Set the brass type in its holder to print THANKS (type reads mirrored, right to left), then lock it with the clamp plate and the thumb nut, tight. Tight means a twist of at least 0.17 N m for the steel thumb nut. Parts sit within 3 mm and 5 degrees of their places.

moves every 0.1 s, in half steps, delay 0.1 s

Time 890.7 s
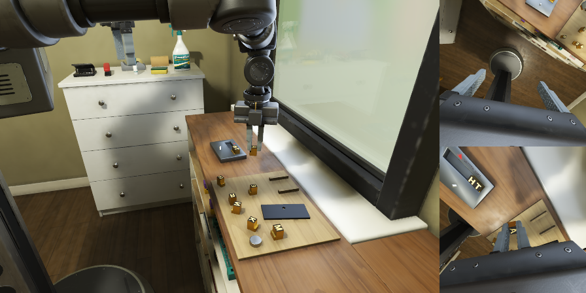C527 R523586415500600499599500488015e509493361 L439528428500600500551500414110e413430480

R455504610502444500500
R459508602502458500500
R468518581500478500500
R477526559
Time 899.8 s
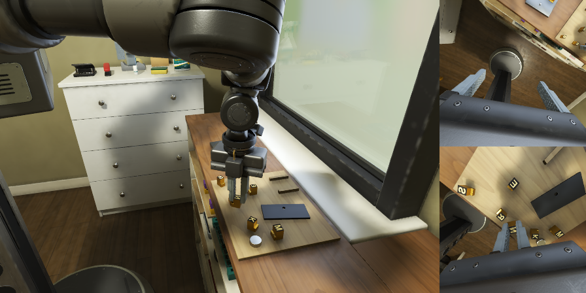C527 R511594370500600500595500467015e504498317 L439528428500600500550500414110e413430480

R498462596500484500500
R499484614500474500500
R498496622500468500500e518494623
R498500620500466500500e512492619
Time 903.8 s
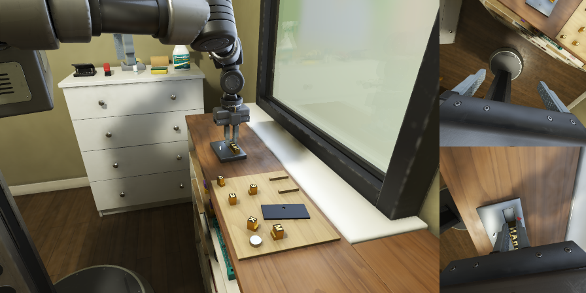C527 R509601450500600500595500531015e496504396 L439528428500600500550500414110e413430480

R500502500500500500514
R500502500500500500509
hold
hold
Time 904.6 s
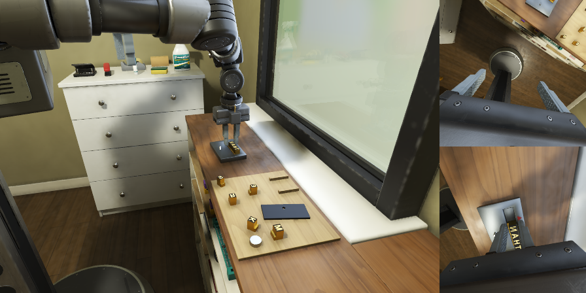C527 R509599450500600500595500531024e497503396 L439528428500600500550500414110e413430480

R504432466500496500505
R505442442500482500500e525444441
R506464422498466502500e529452427
R506482410498446502497e530466415
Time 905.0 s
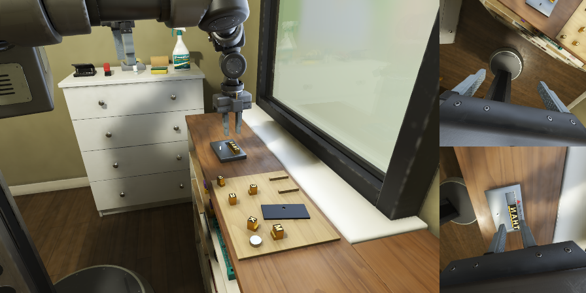C527 R510587441501600500592499539029e501494388 L439528428500600500550500414110e413430480

R508492406500430500500e526472413
R506500406500422500500
R506500406498422502500
R506498406498422502500
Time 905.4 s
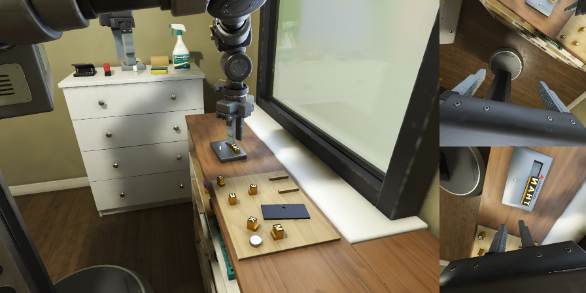C527 R511585422500600500562499578026e506487370 L439528428500600500550500414110e413430480

R506498408500422500500
R506498408500422500500
R506500408500422500500
R506500408500422500500e498500412
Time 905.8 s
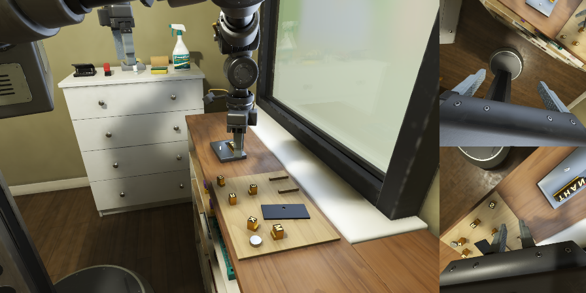C527 R513585403500600500511500599026e508484353 L439528428500600500550500414110e413430480

R506502406500422500500e494506404
R506500406500422500500e490514403
R506500408498422500500e486508407
R506500408498422500500e482516411
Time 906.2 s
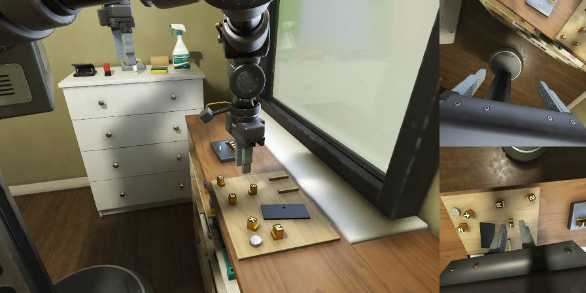C527 R515585384500600501457500590026e507484334 L439528428500600500550500414110e413430480

R508502408500426500500e476516411
R508504406500438500500e472516413
R506510412500456500500e470524419
R505520426500476500500e473530435
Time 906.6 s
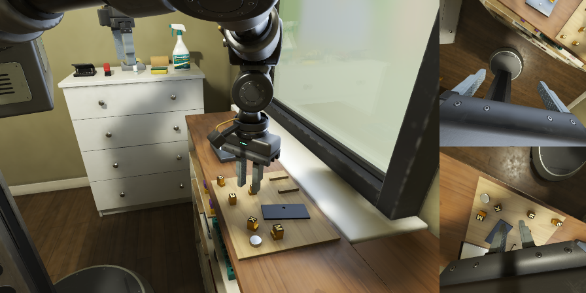C527 R516586364500600500420500560026e503487315 L439528428500600500550500414110e413430480

R505528444
R501530470
R499526488
R500518498498500500500
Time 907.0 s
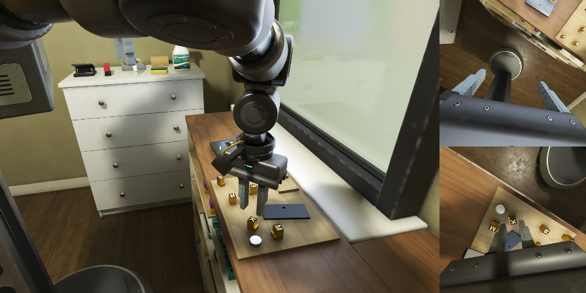C527 R517592354500600501416500555026e499492304 L439528428500600500550500414110e413430480

R500510502
hold
hold
hold
hold
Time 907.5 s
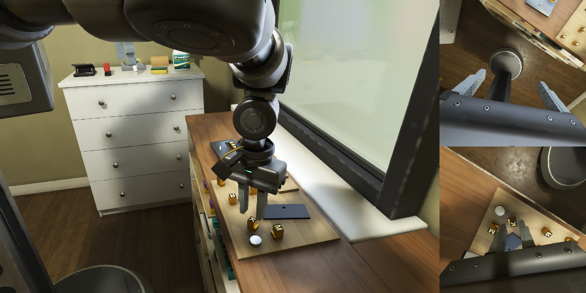C527 R517594354500600500416500555026e499494305 L439528428500600500550500414110e413430480

hold
R500508500
R500518502500502500500
R498524502
R500524502
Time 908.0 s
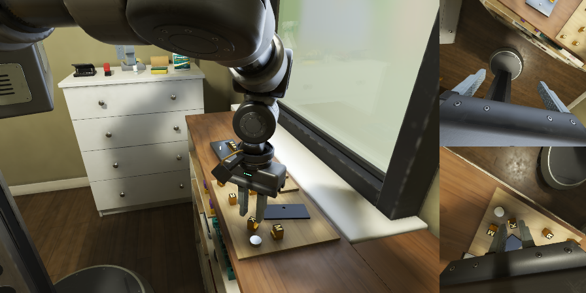C527 R517595355500600500416500555026e499495306 L439528428500600500550500414110e413430480

R500522500
R500516500
R500508500
R498506500
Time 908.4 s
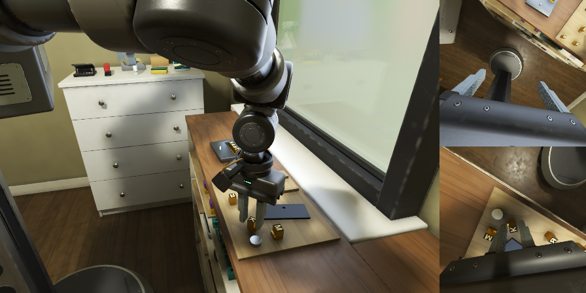C527 R517600355500600500417500555026e500497307 L439528428500600500550500414110e413430480

hold
hold
hold
R500498500500500500483
hold
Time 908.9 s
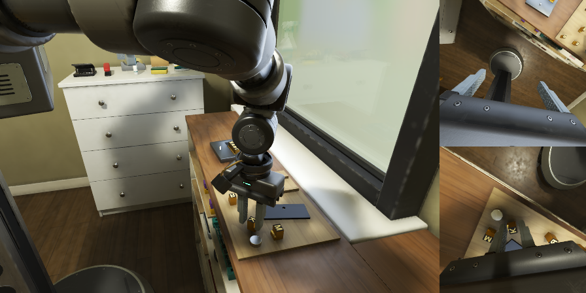C527 R517601355500600500417500555026e500497307 L439528428500600500550500414110e413430480

hold
hold
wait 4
R500484502
R500466504
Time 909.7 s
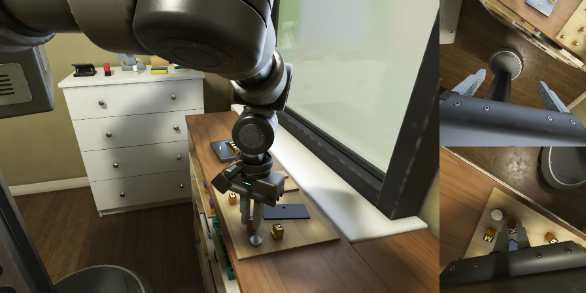C527 R517600355500600500417500555015e500497307 L439528428500600500550500414110e413430480

R499444516
R497432532500502500500
R493442560500516500500
R494462580500532500500e527476569
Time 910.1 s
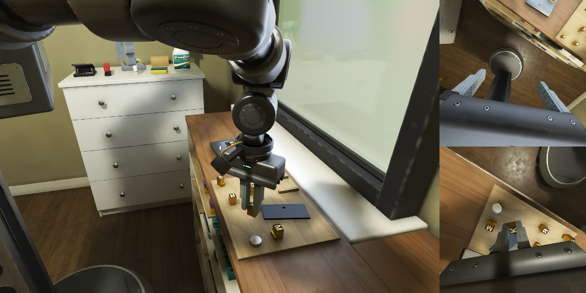C527 R517590358500600500417500556015e500493307 L439528428500600500550500414110e413430480

R494482594498552502500
R493494598500568502500
R489500600500576500500
R489498600500578498500
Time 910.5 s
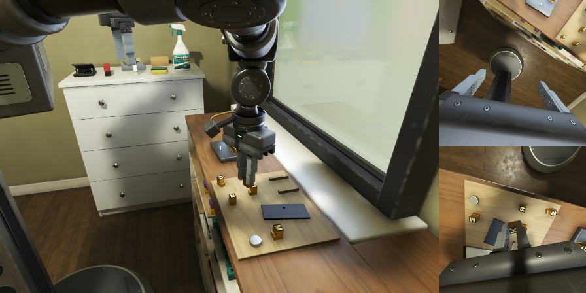C527 R515585376500600500440500580015e506490322 L439528428500600500551500414110e413430480

R489498598500578500500
R491498598502578500500e512504587
R491500598502578500500
R491500598500578498500e502500596
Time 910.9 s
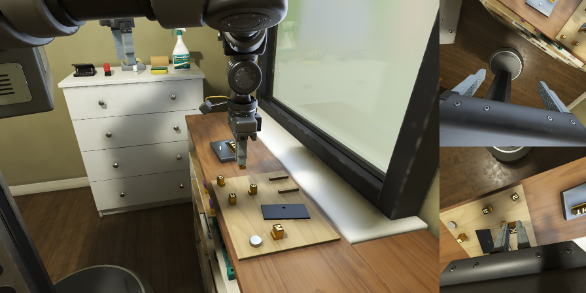C527 R513585396499600500492500600015e509492341 L439528428500600500550500414110e413430480

R490500596500578500500e495494600
R491496598500578500500
R491496598500578500500
R490500596500576500500e482502595
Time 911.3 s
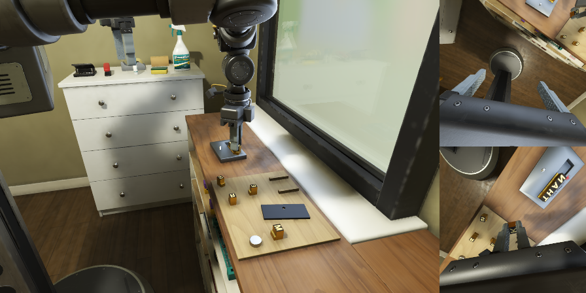C527 R511585417500600500546500589015e509491361 L439528428500600500550500414110e413430480

R491500598500578498500e475500597
R491500600500576498500e469498599
R487504598500564500500e466506594
R492506594502546498500e460510592
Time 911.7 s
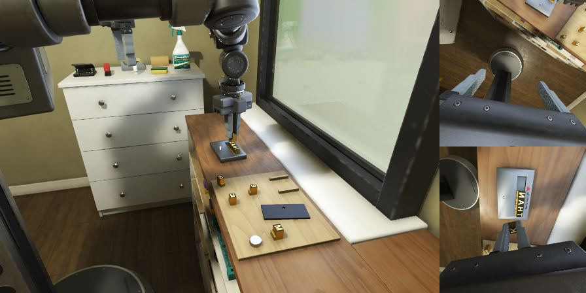C527 R509586436500600500586501551015e504493381 L439529428500600500550500414110e413431480

R492520578500524498500e462522578 Le502500500
R495526558e467526563
R499532532500502500500e476528537
R501522514502500500500
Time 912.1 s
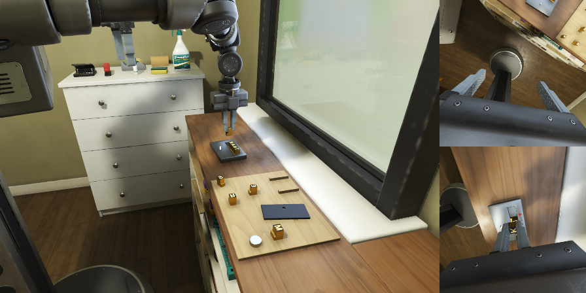C527 R507589453500600499595500532015e496497398 L439529428500600500550500414110e413431480

R500520502
R500510498
R500504500
hold
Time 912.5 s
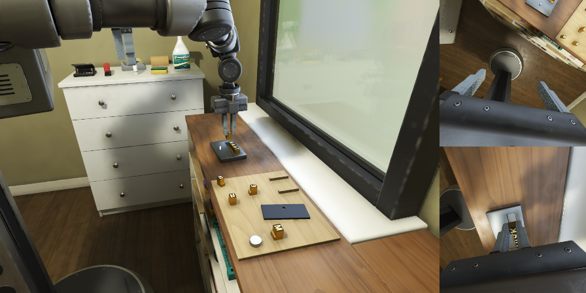C527 R507593455500600500595500532015e494499400 L439528428500600500550500414110e413430480

hold
R500498498
R500498498
hold
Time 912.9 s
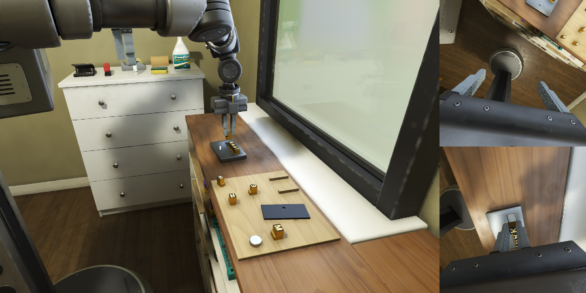C527 R507593455500600500595500532015e494499400 L439528428500600500550500414110e413430480

hold
hold
hold
R500504500
R500508500
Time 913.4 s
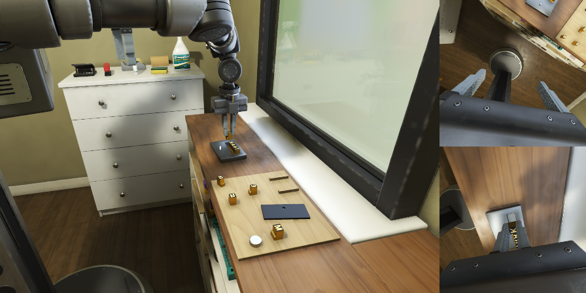C527 R507593455500600500595500532015e494499400 L439528428500600500550500414110e413430480

R500510500
R500510500
R500512498
R500512498
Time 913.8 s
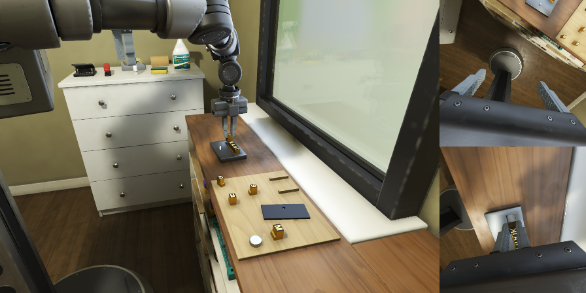C527 R507595455500600500595500532015e494501400 L439528428500600500550500414110e413430480

R500510498
R500508500
R500508500
R500508500
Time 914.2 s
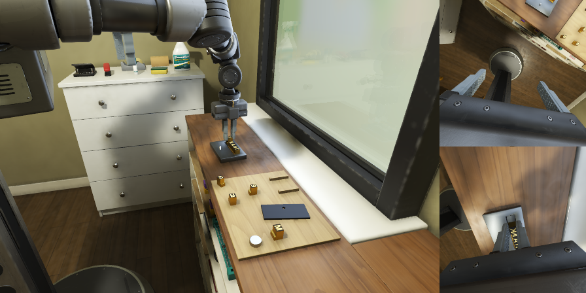C527 R508597454500600500595500532015e494502400 L439528428500600500550500414110e413430480

R500508498
R502508496
R502510496
R502510496
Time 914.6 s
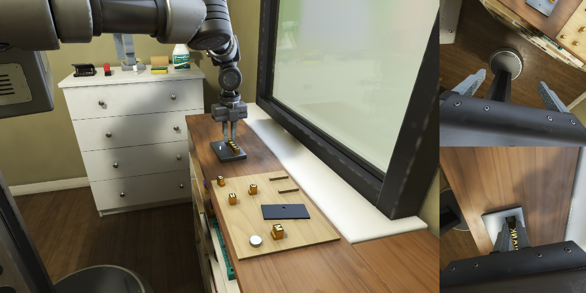C527 R508599454500600500595500532015e494504400 L439528428500600500550500414110e413430480

R500508498
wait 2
R500502498500500500514
R500502498500500500509
hold
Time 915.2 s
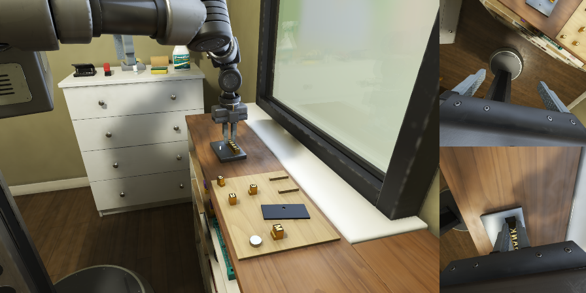C527 R508600454500600500595500532015e494504400 L439528428500600500550500414110e413430480

hold
R500496500
R500482500
R500466500
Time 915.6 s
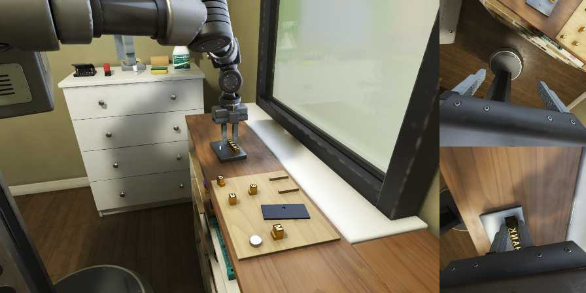C527 R508601454500600500595500532024e494505400 L439528428500600500550500414110e413430480

R498450494
R497444484500498500500
R495450468500484500505
R492464454498466500500
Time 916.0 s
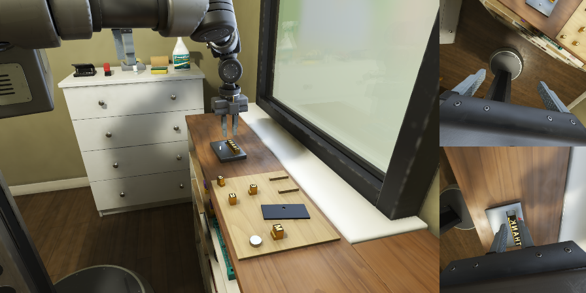C527 R508592452500600500595500532024e496498397 L439528428500600500550500414110e413430480

R491476444498448500500e522458451
R491484440500434500497
R491490438500426502500
R491496438500426502500
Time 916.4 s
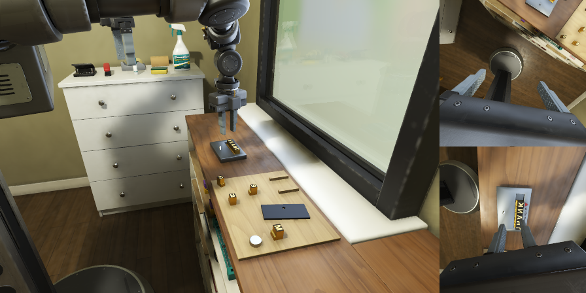C527 R506586442501600500578499562029e501490386 L439528428500600500550500414110e413430480

R489498437500426500500
R489500437500426500500
R489500437498424500500e510474452
R489500435498426500500e508474454
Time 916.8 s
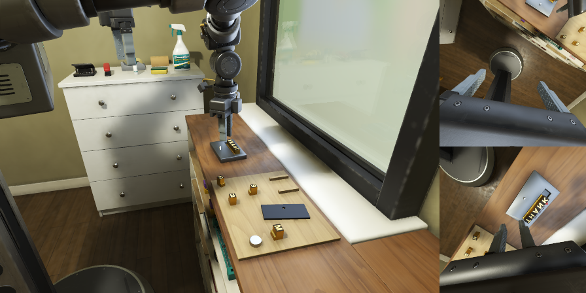C527 R504585429500600501536499593026e505486375 L439528428500600500550500414110e413430480

R489498437500426500500e506478454
R491500438500426502500
R491502438500426502500
R491502436500430500500e509504438
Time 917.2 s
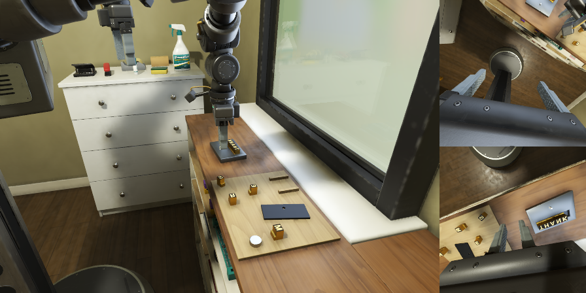C527 R502585415500600500483500598026e507481365 L439528428500600500550500414110e413431480

R489506435500442500500e509512436
R489510437500458500500e507522438
R491520442498478500500e507532440
R492528452
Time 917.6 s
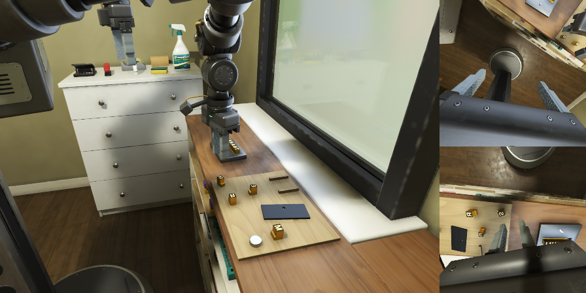C527 R500586402500600500444500583026e508483352 L439528428500600500550500414110e413430480

R495530470
R499526488500500500500
R500518498
R500510502
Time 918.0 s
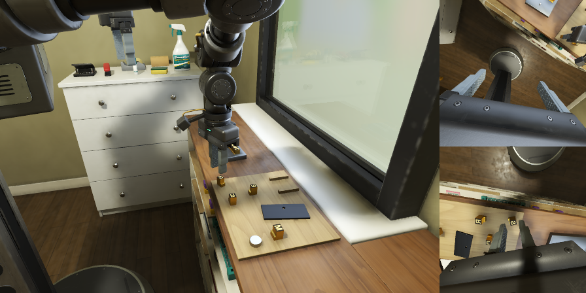C527 R499592395500600500441500581026e509489346 L439528428500600500550500414110e413430480

hold
hold
hold
hold
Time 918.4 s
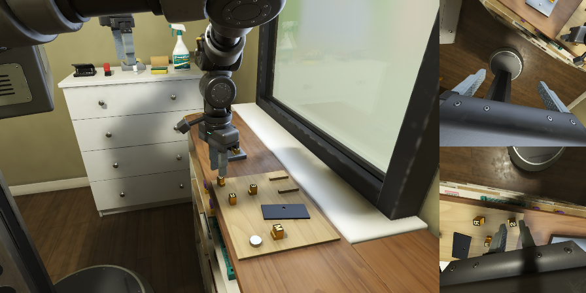C527 R499594395500600500441500581026e509490346 L439528428500600500550500414110e413430480

hold
R500508500500498500500
R500518498500496500500
R500526498500496500500
R500524498
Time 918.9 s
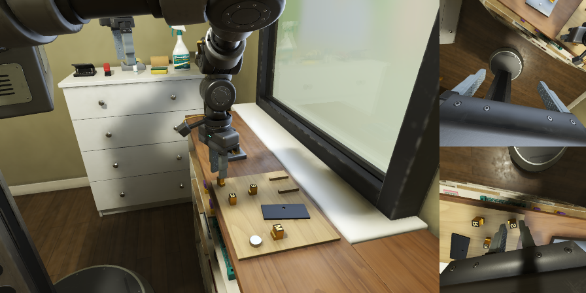C527 R499596395500600500440500580026e509491346 L439528428500600500550500414110e413430480

R500520500
R500514500
R500510500
hold
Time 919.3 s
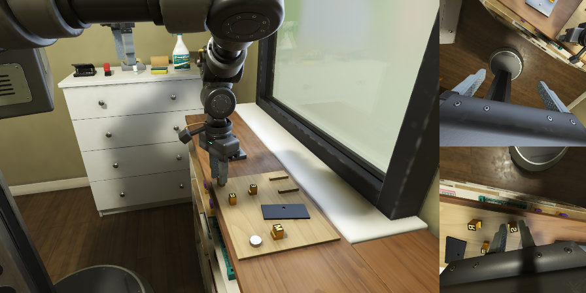C527 R499600395500600500440500580026e509494347 L439528428500600500550500414110e413430480

R500502500
hold
R498500500500500500482
hold
hold
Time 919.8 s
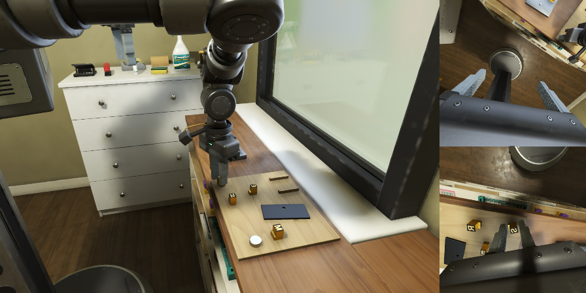C527 R499600395500600500440500580026e510495347 L439528428500600500550500414110e413430480

hold
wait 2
R500484500
R500468502
R502450508
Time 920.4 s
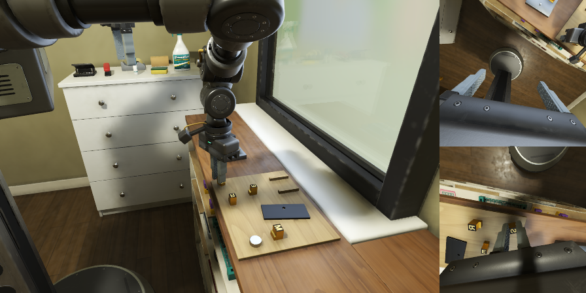C527 R499598395500600500440500580015e509494347 L439528428500600500550500414110e413431480

R501442518500502500500
R502446536500514500500
R506460552500530500500
R509476562500552500500e497488554
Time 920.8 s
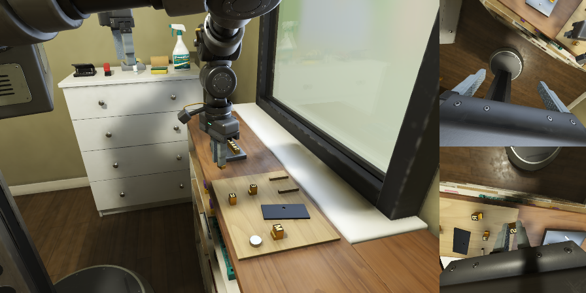C527 R500588400500600500445500584015e509487348 L439528428500600500550500414110e413430480

R509486566500566500500e495494562
R507496566500574500500
R507498568500576500500
R507498566500576500500
